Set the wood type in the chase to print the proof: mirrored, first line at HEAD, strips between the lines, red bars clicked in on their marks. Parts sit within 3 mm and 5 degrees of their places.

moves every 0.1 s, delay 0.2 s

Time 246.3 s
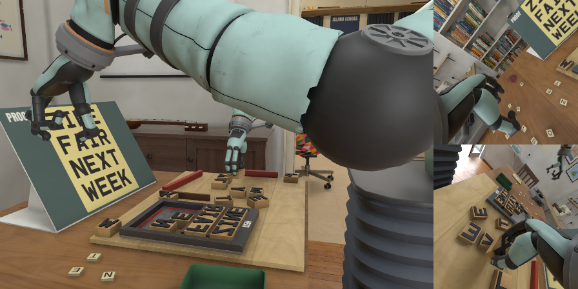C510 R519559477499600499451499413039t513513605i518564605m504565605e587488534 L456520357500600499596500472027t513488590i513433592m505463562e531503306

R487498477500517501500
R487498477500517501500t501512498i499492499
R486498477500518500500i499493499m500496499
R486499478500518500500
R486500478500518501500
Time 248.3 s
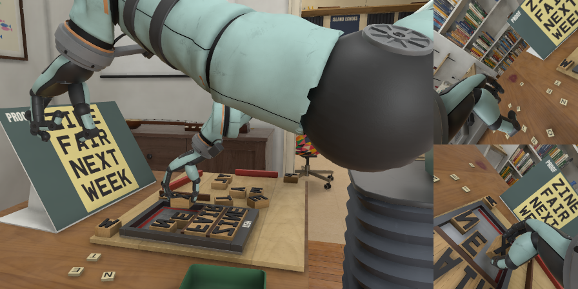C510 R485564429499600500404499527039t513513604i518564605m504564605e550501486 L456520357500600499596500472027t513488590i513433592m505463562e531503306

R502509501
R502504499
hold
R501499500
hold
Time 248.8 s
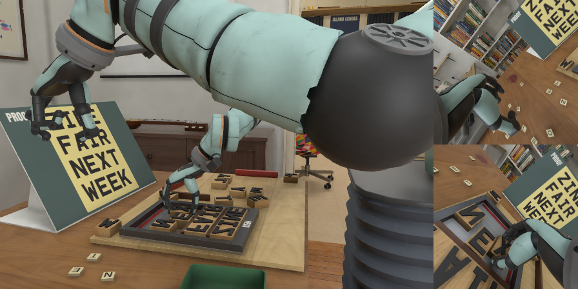C510 R485570429499600501404499529039t513513604i518564605m504564605e550505482 L456520357499600499596500472027t513488590i513433592m505463562e531503306

R501499501
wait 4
R501499499
R500498497
R500498497
R501499497
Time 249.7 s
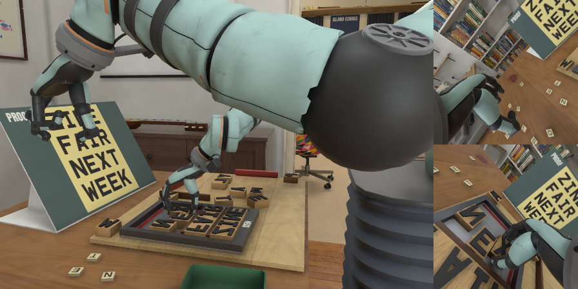C510 R485570428499600501404499529039t513512604i518564605m504564605e550505482 L456520357499600499596500472027t513488590i513433592m505463562e531503306

R501499497
R500498497
R499498498
R499499499
R499499500
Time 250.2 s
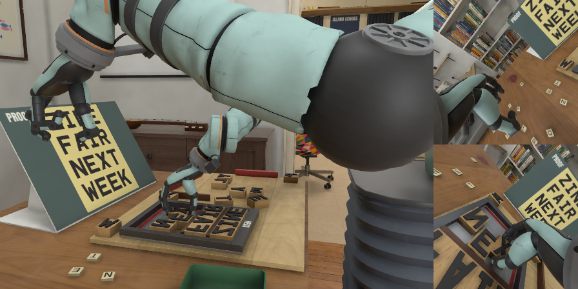C510 R484570426499600501404499529039t513512604i518564605m504564605e550506480 L456520357499600499596500472027t513488590i513433592m505463562e531503306

R499498501
R498498501
R498499501
hold
hold
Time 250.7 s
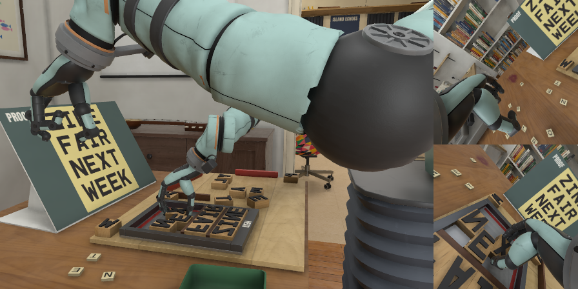C510 R482570426499600501404499529039t513512604i518564605m504564605e550505479 L456520357500600499596500472027t513488590i513433592m505463562e531503306

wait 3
Rt500507499i500496499m500497499
Rt500501500i500499500m500499500
Rt500499500i500501500m500501500
Rt500499500i500502500m500502500
Rt500498500i500502500m500503500
Rt500498500i500503500m500503500
Rt500496500i500505500m500505500
Rt500498500
hold
hold
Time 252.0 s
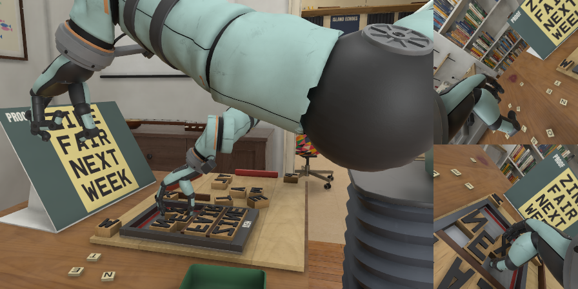C510 R482570426499600501404499529049t513508604i518569605m504569605e550506478 L456520357500600499596500472027t513488590i513433592m505463562e531503306

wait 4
R502498501
hold
hold
R501489501t500498500i500502500m500502500
R501480502500499500500i500503500m500503500
R506476506500496500500t500498500e498486515
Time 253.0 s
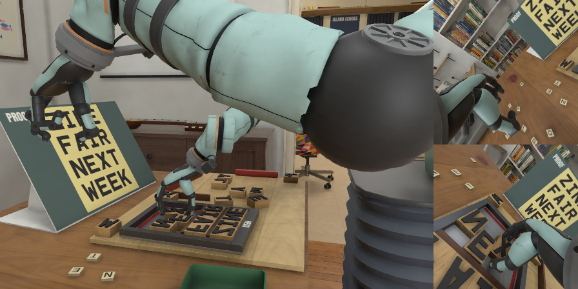C510 R482570426499600501404499529051t513508604i518571605m504571605e550506479 L456520357500600499596500472027t513488590i513433592m505463562e531503306

R513476511500492500500m500501500
R522483519500490500500t500499500
R529492527500489500500
R533498530500488499500
R534499530500489499500e521494542
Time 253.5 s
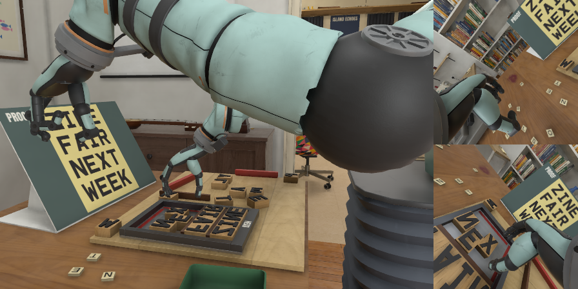C510 R488559431498600501402498518056t513506605i518574605m504574605e551499491 L456520357500600499596500472027t513488590i513433592m505463562e531503306

R531500528500490499500
R529500525500490499500
R525501522500491499500
R520503519500493499500
R513508513500496499500
